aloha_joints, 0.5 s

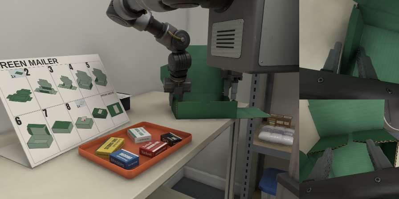R joints 95 16 -113 101 -68 0 92, 496 -127 83, 2 0 -100, -99 13 -1, 62. L joints 90 15 -118 103 -56 -29 -17, 553 104 48, 41 -7 -91, -18 -98 0, 29. Torso joints 799. Base. Camera -412 444 308, 95 -22 -23, -23 -97 -1
[1.577, 0.269, -2.058, 1.793, -0.976, -0.506, -0.292, 0.27, 1.660, 0.282, -1.975, 1.769, -1.178, -0.002, 1.606, 0.56, 0.799, 0.000, 0.000, 0.000]

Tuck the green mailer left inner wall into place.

[1.544, 0.257, -2.067, 1.755, -0.953, -0.519, -0.318, 0.28, 1.648, 0.279, -1.981, 1.753, -1.172, 0.001, 1.593, 0.57, 0.798, 0.000, 0.000, 0.001]
